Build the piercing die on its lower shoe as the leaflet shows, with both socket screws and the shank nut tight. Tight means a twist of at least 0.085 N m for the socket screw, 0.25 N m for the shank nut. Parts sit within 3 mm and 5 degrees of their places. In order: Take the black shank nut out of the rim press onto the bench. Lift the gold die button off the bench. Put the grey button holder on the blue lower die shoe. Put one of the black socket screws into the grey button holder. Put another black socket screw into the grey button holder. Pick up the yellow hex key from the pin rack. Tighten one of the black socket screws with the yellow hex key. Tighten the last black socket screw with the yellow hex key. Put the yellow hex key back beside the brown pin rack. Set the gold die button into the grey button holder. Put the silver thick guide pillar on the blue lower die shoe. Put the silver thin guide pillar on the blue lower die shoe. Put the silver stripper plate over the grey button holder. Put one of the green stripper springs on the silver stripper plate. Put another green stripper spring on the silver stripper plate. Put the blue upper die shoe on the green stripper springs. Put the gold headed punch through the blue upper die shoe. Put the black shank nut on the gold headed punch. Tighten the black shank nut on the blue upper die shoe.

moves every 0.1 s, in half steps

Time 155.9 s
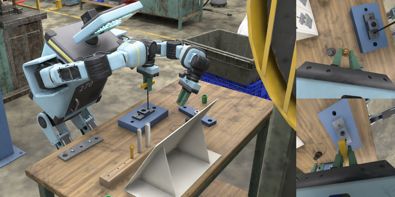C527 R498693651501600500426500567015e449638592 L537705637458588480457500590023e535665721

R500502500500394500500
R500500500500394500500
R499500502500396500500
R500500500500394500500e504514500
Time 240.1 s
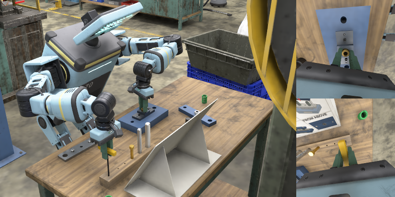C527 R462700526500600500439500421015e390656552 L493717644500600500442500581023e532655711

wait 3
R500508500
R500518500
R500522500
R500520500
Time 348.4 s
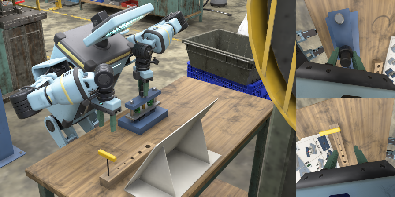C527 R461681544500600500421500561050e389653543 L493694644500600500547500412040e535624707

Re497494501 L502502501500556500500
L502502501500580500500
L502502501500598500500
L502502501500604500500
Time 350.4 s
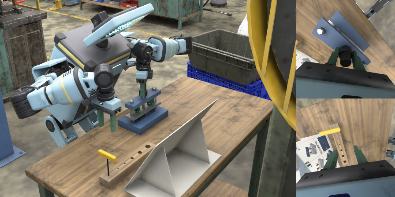C527 R461681544500600500421500561050e388652543 L493694644500600500524500597040e544653701

L502500501498604499500
L502500501498606499500e500516496
L502500501498606499500e498488504
L502498501498606499500
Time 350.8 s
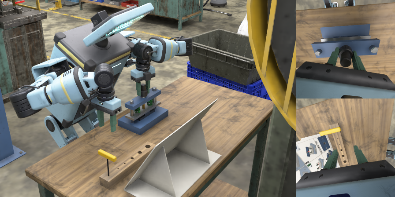C527 R461681544500600500421500561050e388652543 L493694644500600500587500549040e544655700

L502498501498606499500e499508497
L502498501500604500500e499492502
L502498501500602500500e500488504
L502498501498582499500
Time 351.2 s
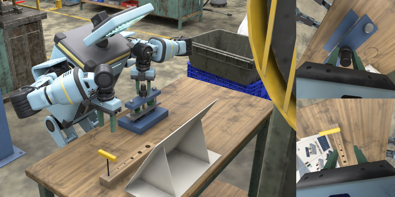C527 R461681544500600500421500561050e388652543 L493694644500600500598500482040e544654700

L502498501498560499500e500504500
L502498501500532500500
L502498501500510500500
hold
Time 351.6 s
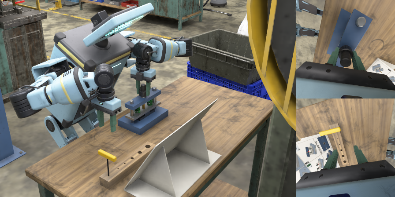C527 R461681544500600500421500561050e388652543 L493694644500600500589500455040e544655700

hold
hold
L502500501500498500514
L502500501500498500513
hold
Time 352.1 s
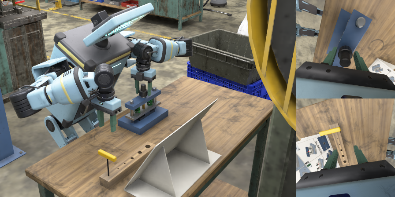C527 R461681544500600500421500561050e388652543 L493694645500600500590500456053e544655700

hold
L498500499500486500500
L498500499500460500500
L500500500500432500500
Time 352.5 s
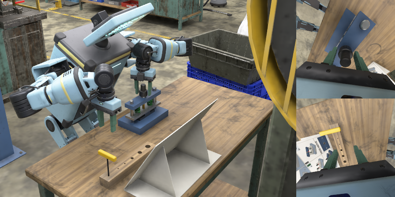C527 R461681544500600500421500561050e388652543 L493694644500600500597500475053e544655700

L502500501500410500500e501478509
L500500500500398500500
L500500500500396500500
L500500500500396500500e497476507
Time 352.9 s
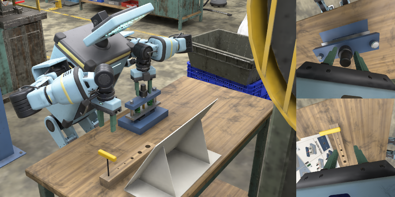C527 R461681544500600500421500561050e388652543 L493694644500600500587500550053e544651701

L500500500500396500500
L500498500500394500500
L500498500500394500500e495472507
L500500500500394500500
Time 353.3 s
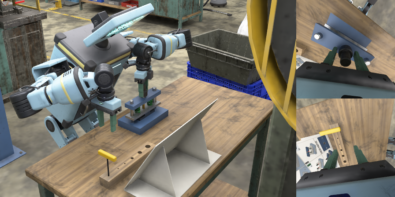C527 R461681544500600500421500561050e389652543 L493694644500600500524500597053e543645703

L500500500500394500500e494472509
R500502500 L500502500500394500500
L500500500500396500500e493472508
L500498500499396502500
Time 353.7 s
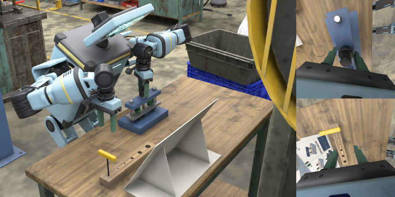C527 R461681544500600500421500561050e389652543 L493694644500600500447500585053e542639705

L500500500500394500500
L500500500500394500500e490470504
L500500500500394500500
L500500500500394500500e486468507
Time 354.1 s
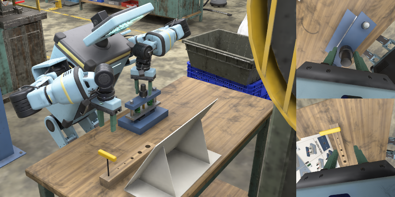C527 R461681544500600500421500561050e388652543 L493694644500600500402500520053e540633706

L500500500499394502500
L498498499499394502500e484468507
L500498500500396500500
L500500500500396500500
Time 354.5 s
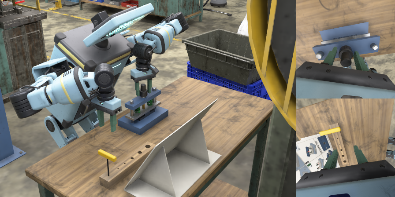C527 R461681544500600500421500561050e389652543 L493694644500600500418500443053e536626707

L500500500500396500500e479466504
L500500500500394500500
L500500500500394500500e476462505
L500500500499396502500
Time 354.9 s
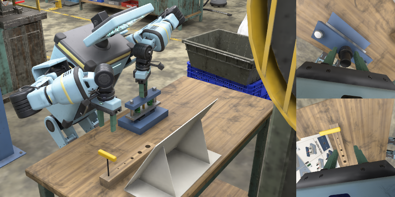C527 R461681544500600500421500561050e389652543 L493694644500600500485500401053e531618708

L500500500499396502500e472462504
L500500500500408500500e480474502
L500498500500430500500e500500500
L500500500500456500500e511514500
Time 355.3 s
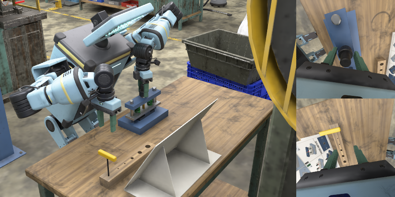C527 R461681544500600500421500561050e388652543 L493694644500600500542500409053e528614708

L500500500500480500500
hold
hold
L500500500500502500460
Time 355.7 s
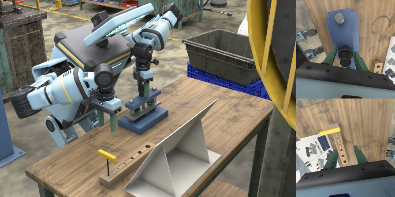C527 R461681544500600500421500561050e388652543 L493694644500600500550500413053e528615708

L502500501500500500460
L502500501500500500460
L500500500500500500460
hold
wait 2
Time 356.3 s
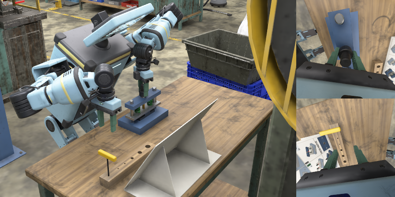C527 R461681544500600500421500561050e388652543 L493694645500600500550500413040e529615708

Le509510499
L500502500500514500500e522528498
L501502498500540500500
L501502498500568500500
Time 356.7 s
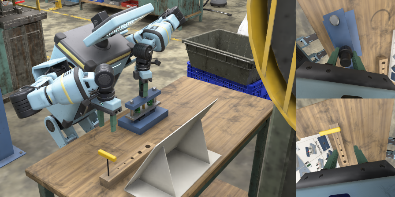C527 R461681544500600500421500561050e388652543 L493694645500600500531500405040e532619708

L501502498500590500500
L500502500500602500500
L500502500500606500500e519532497
L500502500500608500500
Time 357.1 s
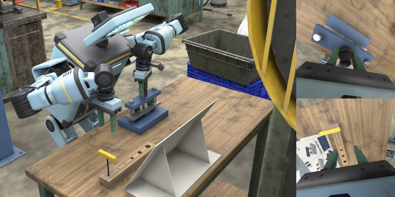C527 R461681544500600500421500561050e388652543 L493694644500600500465500406040e536627707

L500500500500606500500
L500500500500604500500e513528495
L500500500498606499500
L500500500498606499500
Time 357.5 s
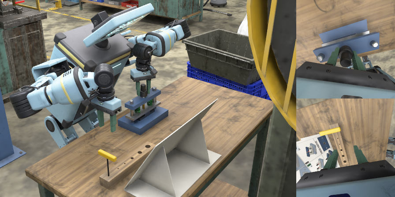C527 R461681544500600500421500561050e388652543 L493694644500600500408500461040e540634706

L502500501500606500500e510526496
L502500501500606500500
L502500501498606499500
L502500501498604499500e505524493
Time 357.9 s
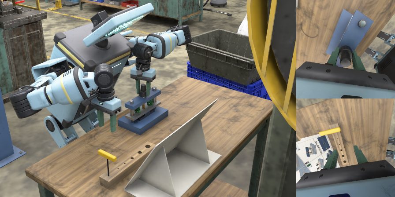C527 R461681544500600500421500561050e388652543 L493694644500600500413500549040e542640704

L502500501500604500500
L502500501498604499500e503510499
L502500501498606499500
L502500501498606499500
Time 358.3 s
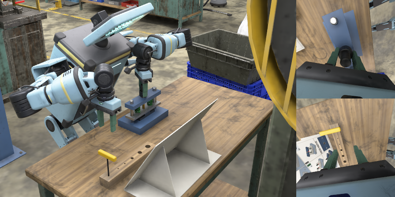C527 R461681544500600500421500561050e388652543 L493695644500600500465500594040e543644703

L503500499498606499500e504522495
L503500499498606499500
L503500499498604499500
L503500499498604499500e502516496
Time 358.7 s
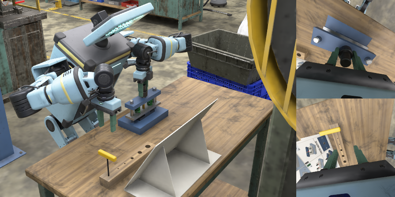C527 R461681544500600500421500561050e388652543 L493695644500600500552500586040e544650702

L503500499498606499500
L503500499498606499500
L503500499498606499500
L503500499498606499500e502518496
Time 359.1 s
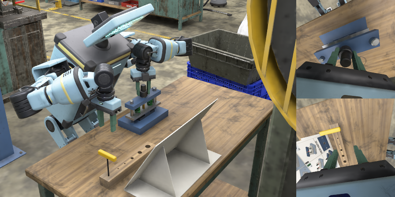C527 R461681544500600500421500561050e389652543 L493695644500600500598500522040e544655700

L501498498498604499500
L501498498498594499500
L501498498500574500500
L501498498500546500500e500502500
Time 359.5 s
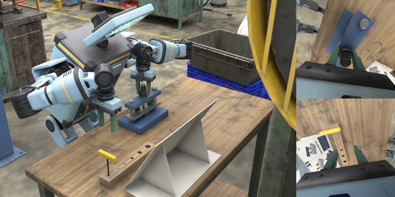C527 R461681544500600500421500561050e389652543 L493695645500600500592500460040e544659699

hold
hold
hold
hold
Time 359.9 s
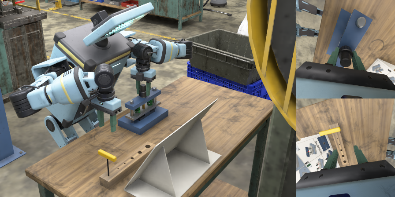C527 R461681544500600500421500561050e388652543 L493695645500600500590500456040e544658699

L501500498498500499515
L500500500498500499512
hold
L500500500
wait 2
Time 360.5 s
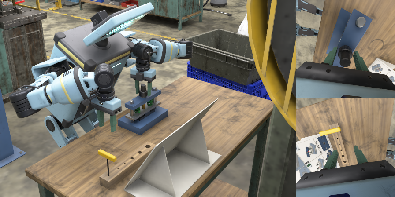C527 R461681544500600500421500561050e388652543 L493695644500600499590499456052e544658699

L500500500500486500500
L500500500500460500500
L500500500500432500500
L500500500499410502500e500482506
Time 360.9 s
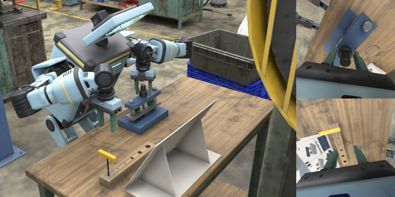C527 R461681544500600500421500561050e388652543 L493695644500600499599499484052e544657700

L500500500499400502500
L500500500502396501500
L500500500500394500500e500478504
L500500500500394500500
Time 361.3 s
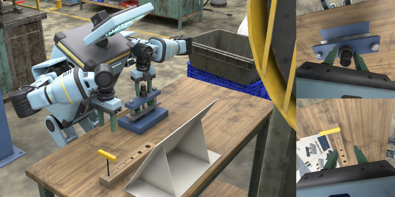C527 R461681544500600500421500561050e388652543 L493695644500600499581500558052e544653701

L500500500500394500500e497472507
L500500500500394500500
L500500500500394500500
L500500500499396502500e497480507
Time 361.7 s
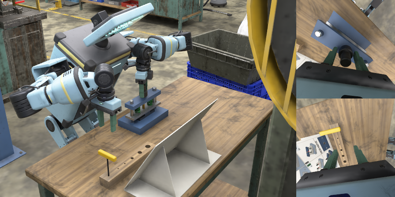C527 R461681544500600500421500561050e388652543 L493695644501600500514500599052e544647702

L500500500499394502500
L500498500500394500500e493472506
L500498500500394500500
L500500500500396500500
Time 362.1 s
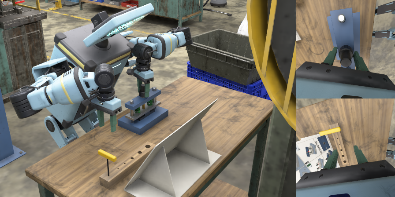C527 R461681544500600500421500561050e389652543 L493695644500600500446501584052e542642704

L500500500500394500500e493472506
L500500500499394502500
L500500500499396502500e491470507
L499502502502396501500
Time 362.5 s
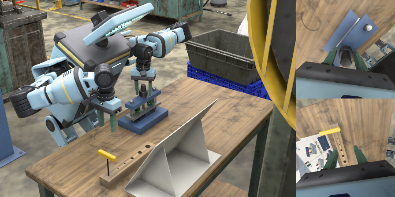C527 R461681544500600500421500561050e388652543 L493695644500600500400500510052e541636705

L500498500500394500500
L500500500500394500500e486468507
L500500500500396500500
L498498499499394502500
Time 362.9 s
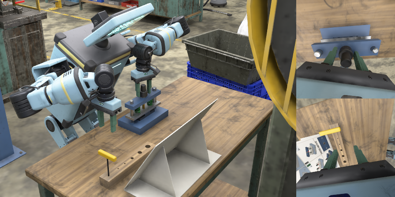C527 R461681544500600500421500561050e388652543 L493695645500600500424500435052e538629706

L500498500499396502500e484466507
L500500500500396500500
L500500500500394500500
L500502500500394500500e478466506
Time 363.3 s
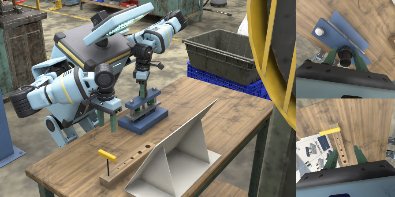C527 R461681544500600500421500561050e388652543 L493695645500600500494500400052e534622707

L500500500500406500500e483476504
L500498500500428500500e499498502
L500498500500456500500
L500500500500480500500
